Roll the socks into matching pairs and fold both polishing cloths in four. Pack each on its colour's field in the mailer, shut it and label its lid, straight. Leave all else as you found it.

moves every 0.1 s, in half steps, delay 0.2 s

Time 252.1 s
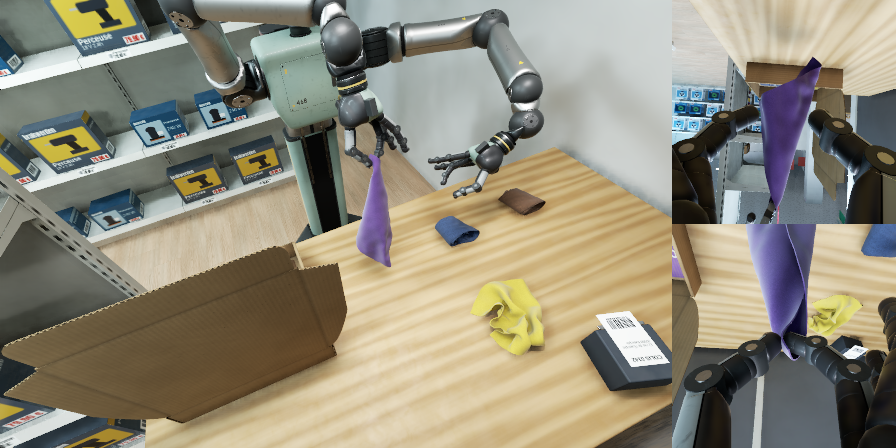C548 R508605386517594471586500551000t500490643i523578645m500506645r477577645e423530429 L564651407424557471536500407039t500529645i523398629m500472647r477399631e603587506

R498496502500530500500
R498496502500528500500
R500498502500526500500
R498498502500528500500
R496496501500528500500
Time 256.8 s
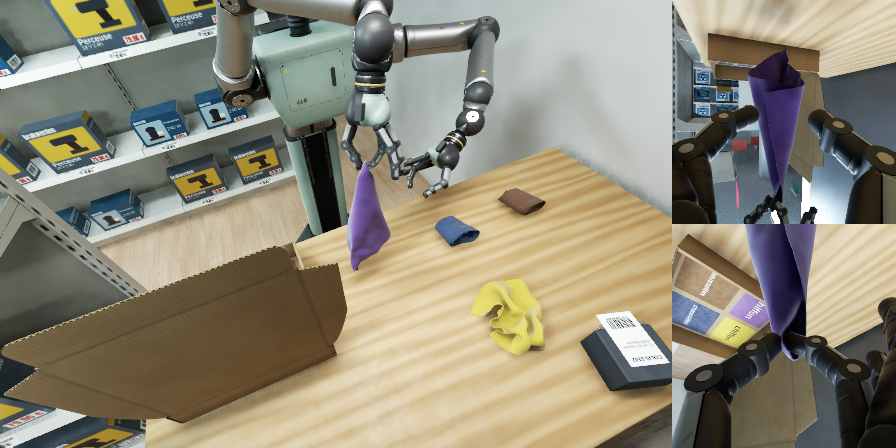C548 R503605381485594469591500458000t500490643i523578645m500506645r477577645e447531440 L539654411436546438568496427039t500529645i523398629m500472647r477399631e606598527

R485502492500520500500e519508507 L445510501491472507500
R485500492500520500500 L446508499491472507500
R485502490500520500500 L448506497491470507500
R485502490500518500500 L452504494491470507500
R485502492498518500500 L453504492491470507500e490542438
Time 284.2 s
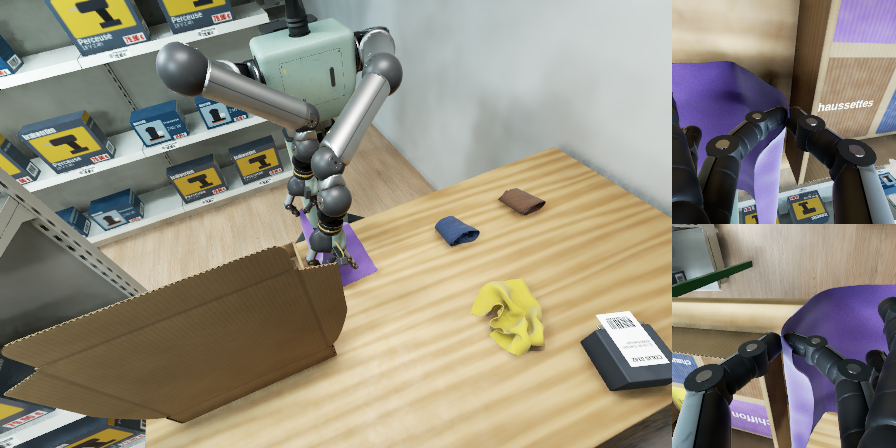C548 R450673415474596490590528535000t500490643i523578645m500506645r477577645e417554407 L471673362474596490410472465000t500508645i523411640m500496648r477422645e519583440

hold
R509500507500500498500 L509498505500500498500
R517500512501500494500 L519500509503500494500
R520500515503500494500 L523498511503500494500
R520498515503500494500 L523498511503500494500
R524500513503500492500 L526498514503500494500
R526502514503500492500 L526500516503500492500
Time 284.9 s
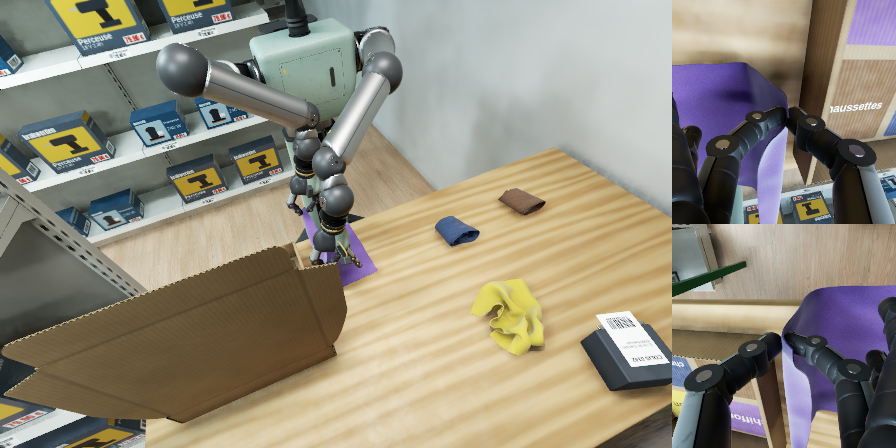C548 R453673417477597492590525535000t500490643i523578645m500506645r477577645e417555407 L474674363477597491410475465000t500508645i523411640m500496648r477422645e519582440

R526502514503500492500 L528500514503500492500
R526502514503500492500 L528500514503500492500
R528504514503500490500 L530502516503500492500
R530508516503500490500 L530506516503500492500
R530512516503500492500 L532510516503500492500
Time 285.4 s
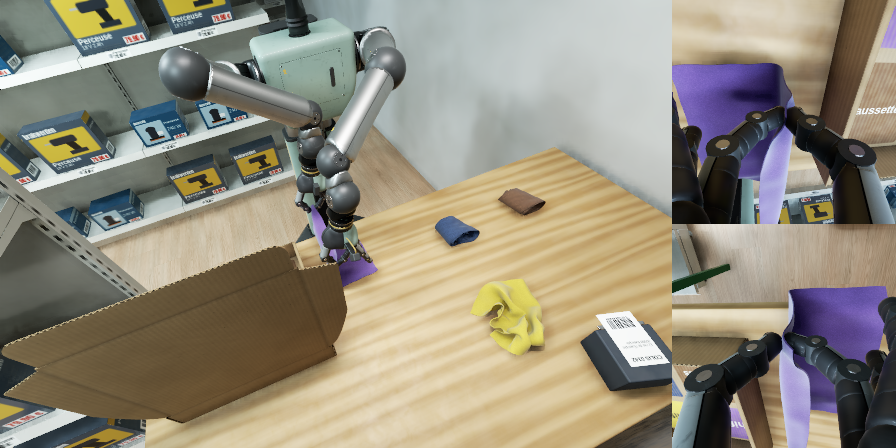C548 R461674420484599495592516536000t500490643i523578645m500506645r477577645e417557406 L482674366484599494408483464000t500508645i523411640m500496648r477422645e521579440

R530514514503500492500e516512498 L532512516503500490500e504512499
R530516514503500492500 L532516516503500490500e503522496
R530516514503500492500 L528520514503500492500
R528518514503500490500 L528520516503500492500
R524520513501500492500 L528520516503500492500
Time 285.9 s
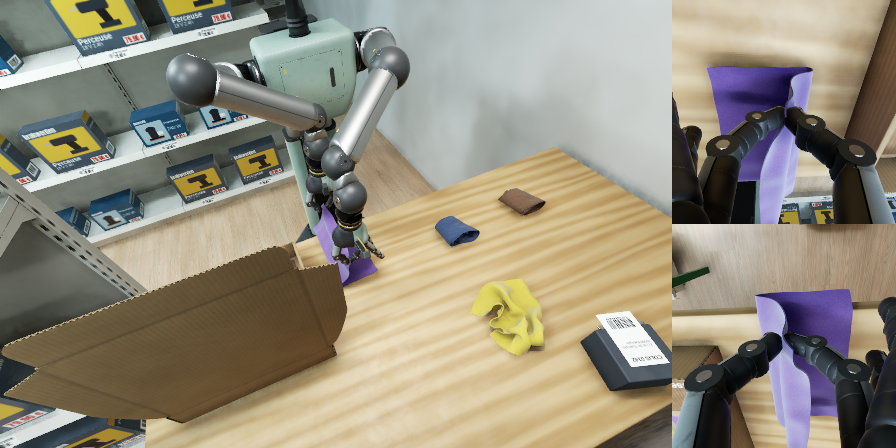C548 R469678423492600498593509536000t500490643i523578645m500505645r477577645e421561405 L491678369492600497407491464000t500508646i523411640m500496648r477422645e523581440

R524522513501500492500 L526522514503500492500e501526496
R524522513503500492500 L525522511503500492500
R523524513503500494500 L525524511503500492500
R521524513503500494500 L521524511503500492500e497530494
R519524511503500492500 L521526513501500494500
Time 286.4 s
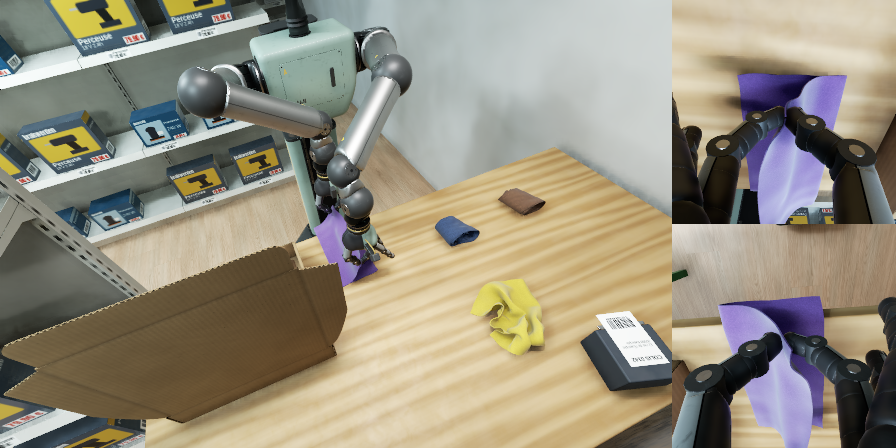C548 R476684426499600500593501536000t500490643i523578645m500505645r477577645e424567403 L498684372499600500407499464000t500509646i523411640m500496648r477422645e524585440

R517524508 L519526511501500494500
R515524508501500496500 L515524508
R513524508 L513522510502500498500
R509522505500500498500 L513522510500500498500e500526498
R509522505 L511522508500500498500e498530498
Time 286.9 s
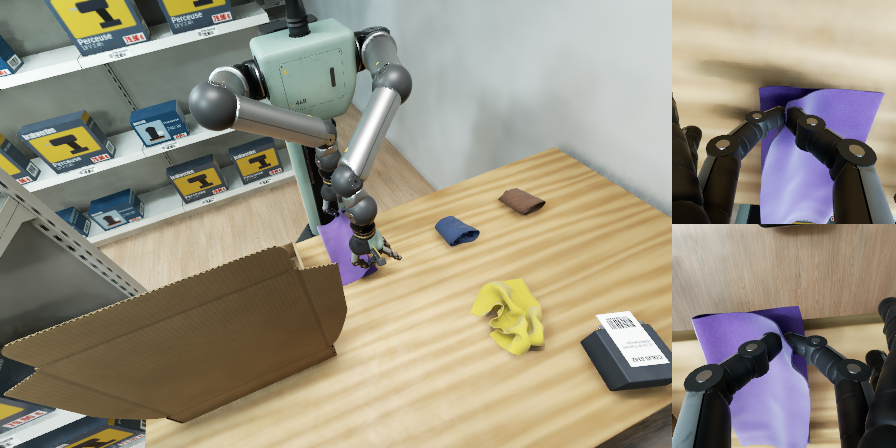C548 R481691428503600502593496536000t500490643i523578645m500505645r477577645e426573401 L502691374503600501407504464000t500509646i523411640m500496648r477422645e525590439

R509522505500500498500 L509522507500500498500e496526497
R505518505 L505520509
R504506503 L503508506
hold
hold
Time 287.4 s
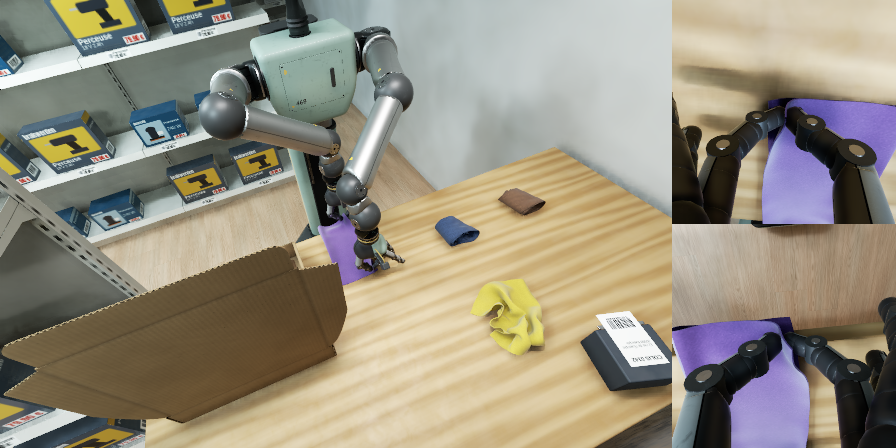C548 R483697429504600502593495536000t500490643i523578645m500505645r477577645e429578401 L505697375505600502407505464000t500509646i523411640m500496648r477422645e526595439

hold
L502498502
hold
R502500502t500506498i500503499m500490496r500504499 Lt500489495i500498499m500517491r500497499
R504498503t500502500i500513493m500497499r500513494 L501496504t500493497i500494495m500510495r500488494
R504498503t500496501i500520488m500506501r500520489 L505496505t500499499i500488491m500500498r500482489
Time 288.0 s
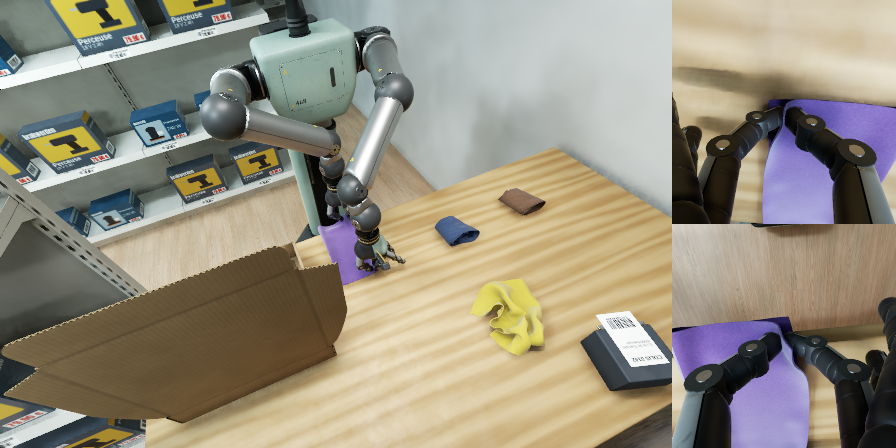C548 R483697429505600502593495536000t500490643i523578645m500505645r477577645e429578401 L505698375505600502407505464000t500508646i523411640m500496648r477422645e526595439

R503498504t500498501i500518488m500505501r500517489 L507496505t500501500i500489491m500497499
R505498505t500494501i500512491m500509501r500513491 L505496505t500500499i500489491m500498498r500487491
R507498505t500496501i500506495m500505501 L505496505t500501499m500499498r500492494
R505496505t500495501m500505501r500507494 L505498505t500501499i500496496m500498498r500494495
R505496505r500504496 L505498507t500503500i500496497m500498499r500496497
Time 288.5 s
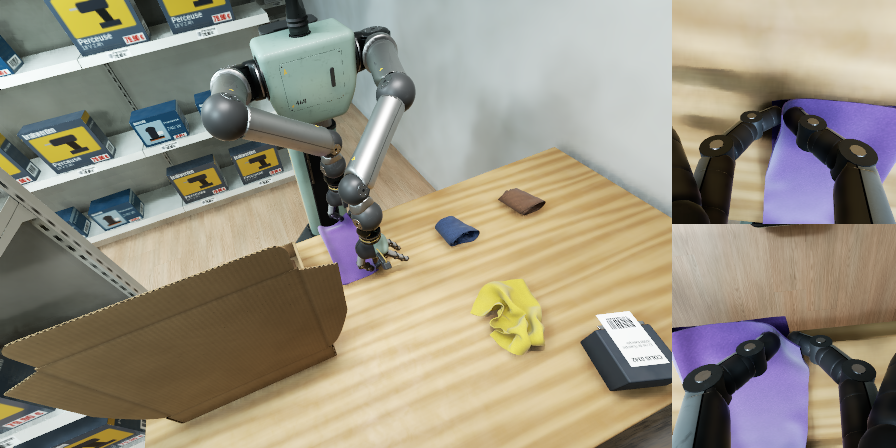C548 R484697429505600502593495536008t500486645i523597634m500512646r477597634e430578401 L506697375505600502407505464000t500509645i523401633m500492647r477403633e527595439

R505496505t500496500i500503497m500504500r500504496 L505498507t500504500m500496500
Rt500494500m500506500r500502498 L505496505t500507500m500494501
R501488504t500493500m500507500 L503486504t500509500m500492501
R501472506t500495500i500503497m500505500e496476503 L502470502t500511500m500490500
R499462506e493468505 L504456501m500492500
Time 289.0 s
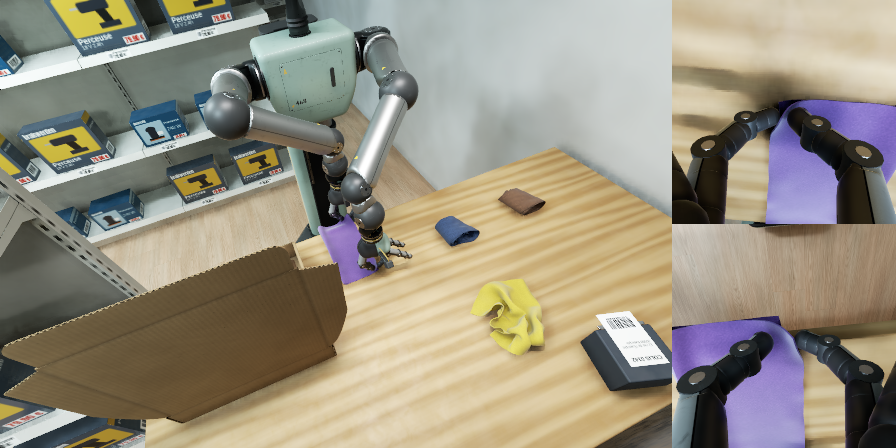C548 R485697430505600502593495536018t500481645i523601631m500517646r477602629e431578401 L508697376505600502407505464007t500513645i523398629m500488646r477397629e529594439

R499460506t500499500m500499500 L506452501t500503500m500498500
R499462506500504500500t500498500m500502500 L512452498496496501500t500501500m500499500
R497468506500510502500t500500499m500501500 L517450496494490503500t500501500
R495472505500514502500t500497500m500504500 L521448497491488505500t500504500m500496500
R493470505500516502500t500499500m500501500 L526448499489486505500t500502500m500498500
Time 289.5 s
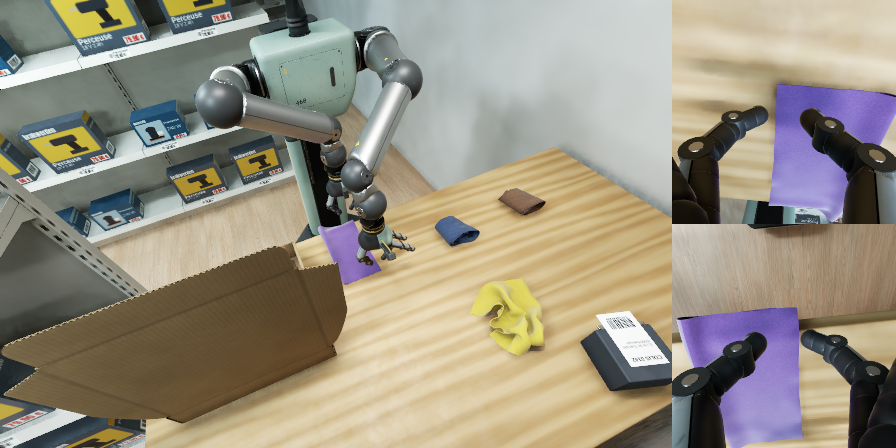C548 R485687431505600502594495534028t500476645i523600631m500522647r477603629e429570403 L510685375504600500408504462025t500522645i523397629m500480647r477397629e534585441

R490470503500518502500t500496500m500503500 L534448498487486504500t500503500m500497500
R490472503500518502500t500499500m500499500 L540450499489486505500
R486476502499520504500t500496500m500503500 L545452498489486505500t500504500m500496500
R482480498499520504500t500499500m500501500 L549456498490486503500t500502500m500498500
R480484497500518502500t500496500m500504500e483486504 L553458499489488505500t500503500m500497500
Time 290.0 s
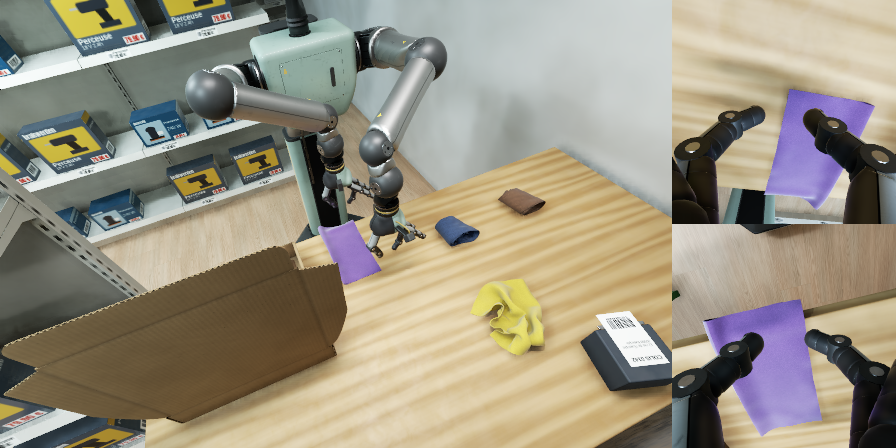C548 R483680431503600501598497518033t500474645i523600631m500524647r477603629e425566403 L518672373501599490414495450031t500525645i523397629m500476647r477397629e549577446

R478486497500516502500t500498500m500501500 L557462499489488505500
R478486497500516502500t500497500m500503500 L557466499489488505500t500503500m500497500
R480488497500516502500m500501500 L557470499492488503500m500498500
R480494497500514502500t500497500m500504500 L555474499492490503500t500503500m500497500
R482498496500512502500t500495500m500505500 L547480498494492503500t500505500m500495500
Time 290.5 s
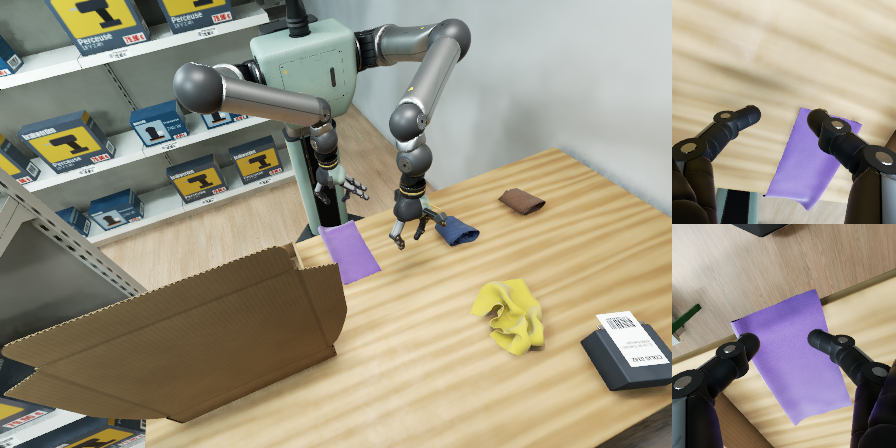C548 R477676430501600501600499502039t500470645i523600631m500527647r477603629e420563404 L533662372499598480420487441038t500529645i523397629m500473647r477397629e563573454

R488498496500508502500 L532486500496494501500m500495500
R494498499 L514492502
L502498502
hold
Lt500501500
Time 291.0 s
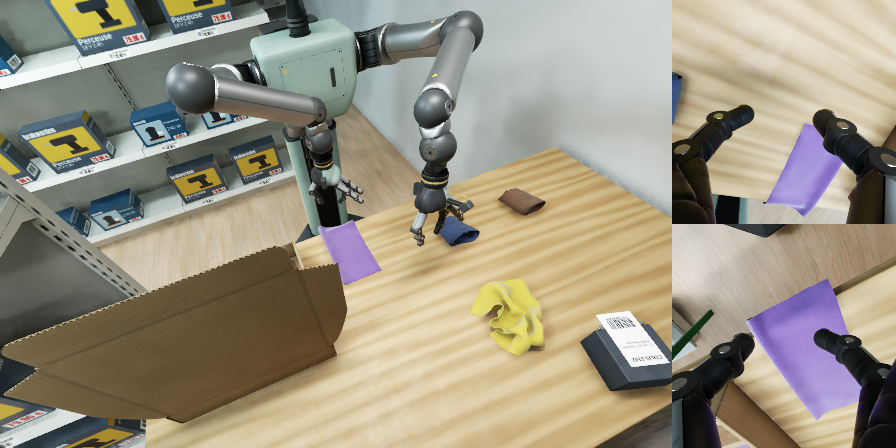C548 R474675429500600501600500494049t500466645i523600631m500532647r477603629e418563404 L542658371498597476424483437048t500534645i523397629m500467647r477397629e568572458

hold
hold
L496498501
hold
hold
hold
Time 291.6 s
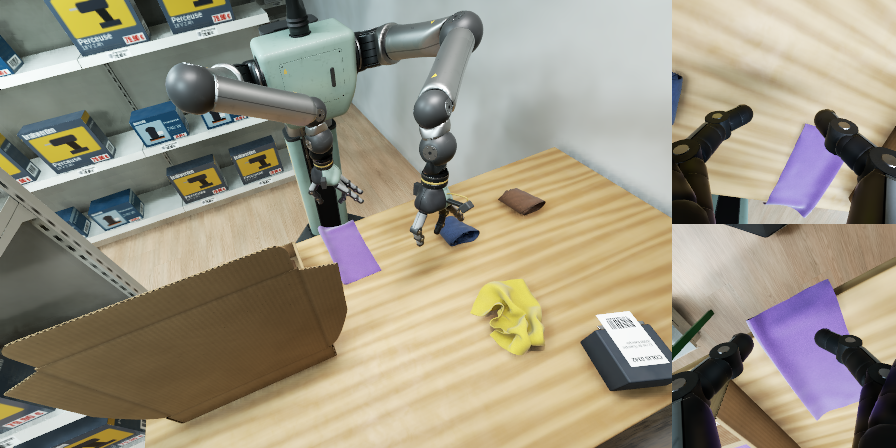C548 R474675429500600501600500494049t500466645i523600631m500533647r477603629e418563404 L542658371498597476424483437049t500534645i523397629m500467647r477397629e567572458

Rt500499500m500501500r500499501
Rt500493502i500499501m500507502r500495504
Rt500479504i500489508m500520503r500486511
Rt500469502i500479513m500533501r500478514
Rt500465499i500480512m500534498r500476514
Rt500476497i500483508r500482509
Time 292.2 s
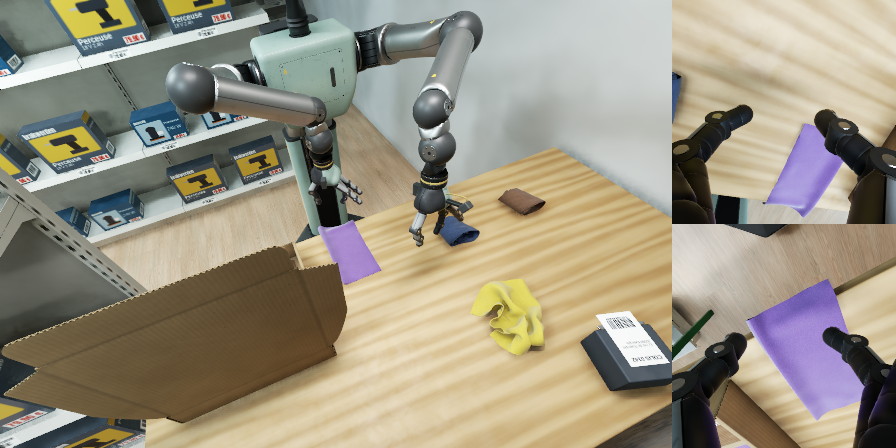C548 R474675429500600501600500494082t500450649i523591638m500550650r477592638e418563404 L542658371498597476424483437049t500534645i523397629m500467647r477397629e567572458

Rm500512497
Rt500493498
Ri500498501
Rt500498499i500498501m500499500
R497498504498494500500t500503501i500497501m500498501r500497501
